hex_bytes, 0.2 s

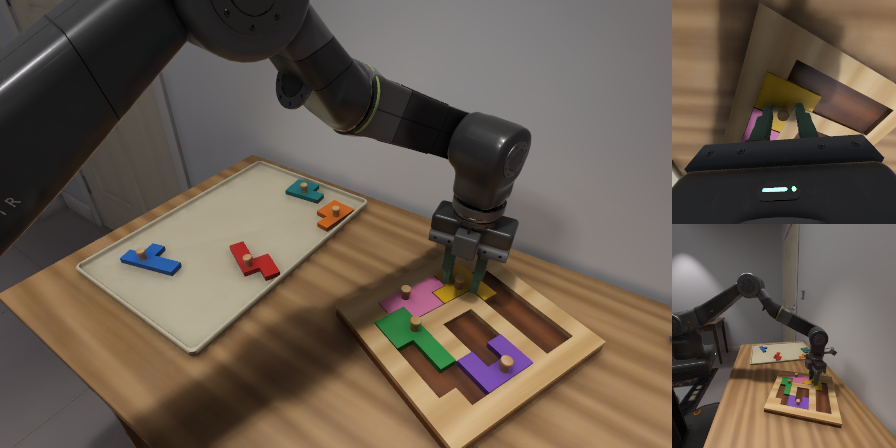R 189 470 478, -1 100 -1, 88 0 -48, 32. Base. Camera 513, -1 60 80, 100 2 0

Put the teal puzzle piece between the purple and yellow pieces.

8018017E8800800800B4D800800800
